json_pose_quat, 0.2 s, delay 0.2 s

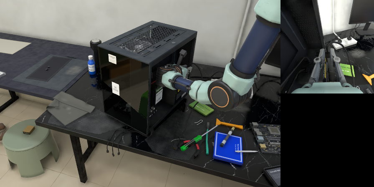R 270 395 233, 94 19 -27, 18 -98 -6, 15. Base. Camera -587 -169 789, 57 59 -58, 73 -69 1
{"arm": {"position": [0.270, 0.395, 0.233], "rotation": [0.077, -0.795, -0.055, -0.599], "gripper": 0.015}, "base": [0.000, 0.000, 0.000]}

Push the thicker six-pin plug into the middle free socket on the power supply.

{"arm": {"position": [0.263, 0.434, 0.225], "rotation": [0.068, -0.797, -0.052, -0.598], "gripper": 0.009}}
